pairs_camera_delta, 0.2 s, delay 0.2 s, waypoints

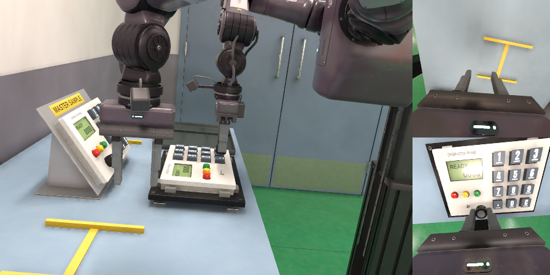R 40 19 892, -9 96 28, -2 -28 96, 26. L -114 64 573, -9 96 27, -99 -6 -12, 46. Base. Camera 378, 9 -96 -27

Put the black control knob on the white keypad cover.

R: position x=+3 y=+29 z=-36 rotation rx=-0.3 ry=+0.4 rz=+0.5 grip=-26 | L: position x=+0 y=+0 z=+0 | base forward=+0 left=+0 turn_left=+0.0
